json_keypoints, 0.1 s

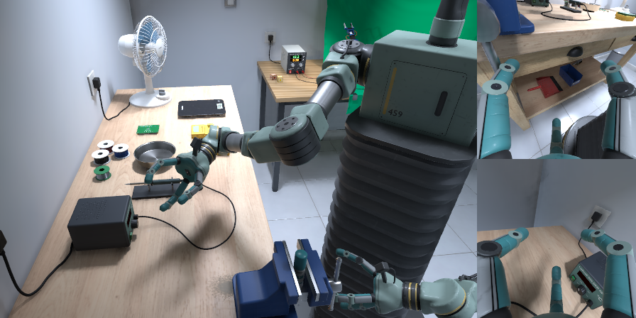R 594 -395 1056, 98 13 -15, 10 -97 -22, 89, tips 0 -57 147, 45 26 147, -43 24 147. L 400 -3 840, 19 -92 -33, -74 -36 56, 142, tips 0 82 147, 67 -32 149, -71 -41 147. Camera 996 146 1579, -66 -52 -54, -62 78 0
{"right": {"points": [476.7, -411.0, 1074.4, 589.0, -342.1, 1068.0, 599.5, -448.3, 1043.9], "thumb": [0.0, -57.4, 147.1], "index": [44.7, 25.8, 147.0], "middle": [-42.5, 24.5, 146.9]}, "left": {"points": [377.0, 107.8, 880.4, 340.0, -32.1, 885.9, 460.4, 26.3, 794.5], "thumb": [0.0, 82.0, 146.6], "index": [67.3, -32.1, 149.3], "middle": [-71.1, -41.0, 146.5]}}

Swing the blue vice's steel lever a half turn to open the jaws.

{"right": {"points": [484.6, -411.9, 1083.8, 586.2, -336.7, 1062.5, 609.4, -424.1, 1056.9], "thumb": [0.0, -49.5, 147.1], "index": [34.7, 19.8, 147.0], "middle": [-32.5, 18.5, 146.9]}, "left": {"points": [410.5, 140.5, 902.8, 374.7, 0.2, 908.5, 493.9, 59.8, 816.1], "index": [74.1, -42.0, 145.4]}}
